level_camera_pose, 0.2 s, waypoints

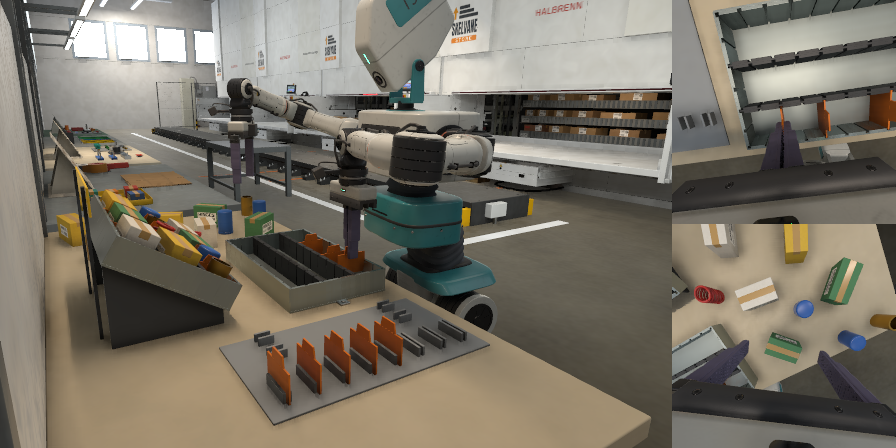R -284 222 1436, 0 100 0, 9 0 100, 128. L 39 344 1053, 0 100 0, -52 0 86, 2. Base. Camera 1259, 0 25 97, 100 -1 0
R429555609500600500509500600128 L510586513500600500448500586002 B500500500

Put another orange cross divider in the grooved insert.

R429556609 L510589513499600500448500586000
